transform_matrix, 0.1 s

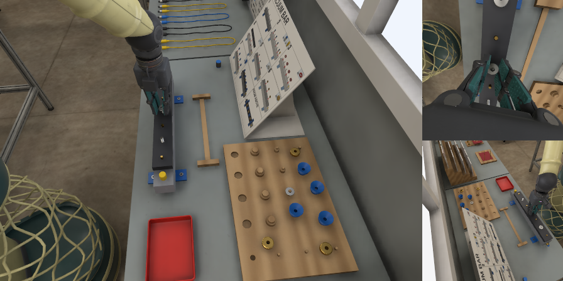R 652 -137 109, 0 0 -100, 79 -61 0, 20. Camera 485 -692 668, 31 52 -80, 84 -54 -3
matrix: 0.609 0.793 0.001 0.652 0.793 -0.609 0.001 -0.137 0.001 0.000 -1.000 0.109; gripper: 0.020

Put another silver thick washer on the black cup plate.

matrix: 0.610 0.793 0.002 0.652 0.793 -0.610 0.000 -0.136 0.001 0.002 -1.000 0.102; gripper: 0.000
